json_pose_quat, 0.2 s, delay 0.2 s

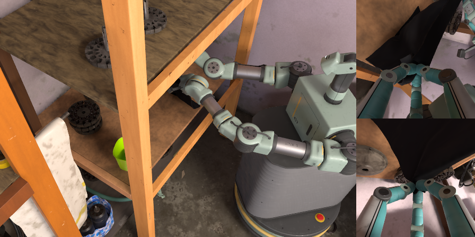R 664 -538 776, 64 14 -75, 45 73 52, 4, tips 0 -9 146, 12 3 146, -5 8 148. L 515 -348 776, -1 -76 -65, 63 -51 59, 1, tips 0 8 146, 5 -1 147, -12 -5 148. Camera 817 760 1920, -15 -61 -77, -98 21 3
{"right": {"position": [0.664, -0.538, 0.776], "rotation": [0.296, 0.320, 0.880, 0.186], "gripper": 0.004, "thumb": [0.000, -0.009, 0.146], "index": [0.012, 0.003, 0.146], "middle": [-0.005, 0.008, 0.148]}, "left": {"position": [0.515, -0.348, 0.776], "rotation": [0.396, 0.856, 0.300, -0.142], "gripper": 0.001, "thumb": [0.000, 0.008, 0.146], "index": [0.005, -0.001, 0.147], "middle": [-0.012, -0.005, 0.148]}}

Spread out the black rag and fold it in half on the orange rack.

{"right": {"position": [0.725, -0.479, 0.727], "rotation": [0.261, 0.332, 0.898, 0.121], "gripper": 0.023, "thumb": [0.000, 0.013, 0.132], "index": [-0.018, -0.010, 0.125], "middle": [0.022, -0.013, 0.123]}, "left": {"position": [0.564, -0.297, 0.727], "rotation": [0.368, 0.861, 0.333, -0.113], "gripper": 0.026, "thumb": [0.000, -0.013, 0.133], "index": [-0.023, 0.013, 0.123], "middle": [0.020, 0.011, 0.124]}}
